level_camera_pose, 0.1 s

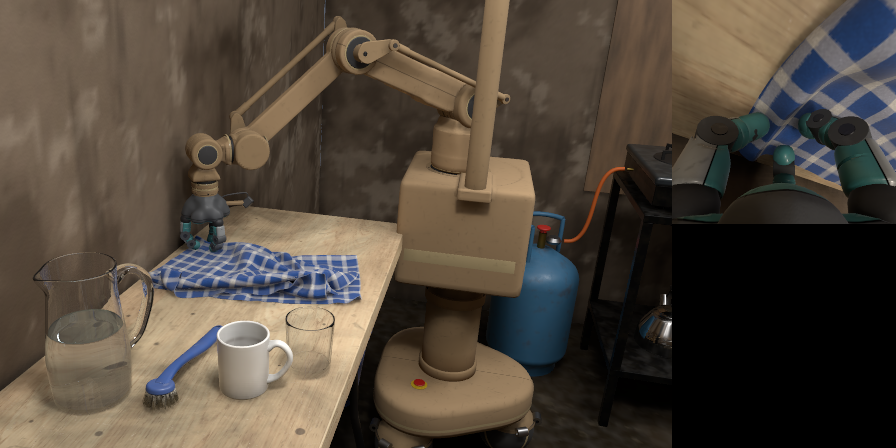R -282 572 1386, 0 100 0, -23 0 -97, 31, tips 0 -26 119, 22 13 119, -22 13 119. Camera 592, 1 35 94, 100 -4 0
R429643596500600500477500403031t500500500i500500500m500500500

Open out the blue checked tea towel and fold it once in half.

R429643596500600500477500403026t500503499i495497498m505497498
